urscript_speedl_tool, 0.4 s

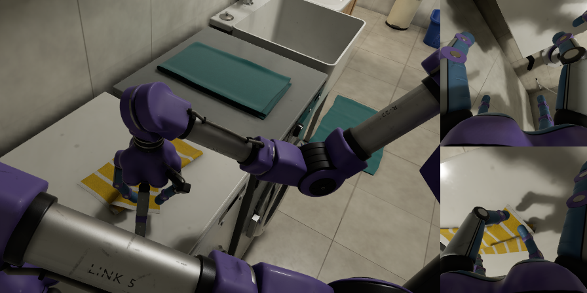R -88 676 490, -4 100 -1, -100 -4 -2, 32, tips 0 -26 179, 144 0 160, 0 26 179, -146 0 157. L -191 515 159, 0 100 -4, 22 4 98, 195, tips 0 110 179, 110 0 179, 0 -110 179, -110 0 179. Camera 725, 9 70 71, 99 -12 0

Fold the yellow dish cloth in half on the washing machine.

speedl(in_tool([-0.001, 0.002, 0.033, 0.03, 0.01, 0.04]), a=5) # right
rq_move(213) # right
set_thumb([0.000, 0.000, 0.000]) # right
set_index([0.000, 0.000, 0.000]) # right
set_middle([0.000, 0.000, 0.000]) # right
set_ring([0.000, 0.000, 0.000]) # right
speedl(in_tool([0.000, 0.000, 0.000, 0.00, 0.00, 0.00]), a=5) # left
rq_move(0) # left
set_thumb([0.000, 0.000, 0.000]) # left
set_index([0.000, 0.000, 0.000]) # left
set_middle([0.000, 0.000, 0.000]) # left
set_ring([0.000, 0.000, 0.000]) # left
